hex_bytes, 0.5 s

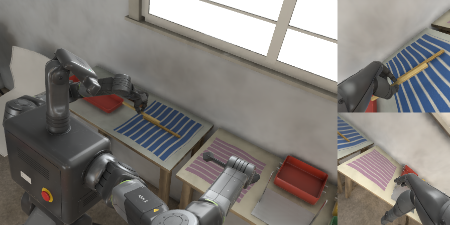R 277 817 611, 0 100 0, 58 0 82, 96, tips 15 -12 123, 21 106 124, 4 106 125, -13 107 122, -28 104 102. L -68 895 1078, 0 100 1, -58 1 -82, 0, tips 15 -36 124, 16 -57 125, 7 -45 63, -10 -42 56, -22 -42 51. Base. Camera 1757, 4 64 77, 100 -7 0

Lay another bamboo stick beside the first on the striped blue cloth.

7FC803803800800800000800800800800800800800800800800800800800800800BD57A796F800800800FFF800800800800800800800800800800800800800800800800800800
